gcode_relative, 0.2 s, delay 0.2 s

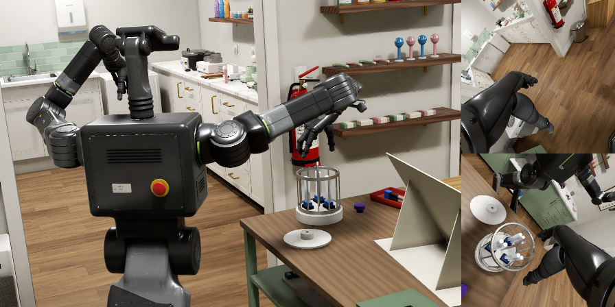R 441 -419 1106, 16 14 -98, -60 80 2, 96, tips 15 -11 123, 22 102 125, 5 100 126, -10 41 66, -21 39 60. L 469 218 1310, 0 0 -100, -100 0 0, 96, tips 15 12 123, 21 -106 124, 4 -106 125, -13 -107 122, -28 -104 102. Base. Camera -1538 -547 1625, 95 20 -25, 19 -98 -7

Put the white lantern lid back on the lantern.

T1 G91 G1 X-5.6 Y0.5 Z2.7 A-0.2 B0.1 C-0.5 S96.0
T1 M100 (thumb) -0.1 4.2 0.4
T1 M100 (index) -0.2 -3.8 0.7
T1 M100 (middle) 0.0 -2.6 0.0
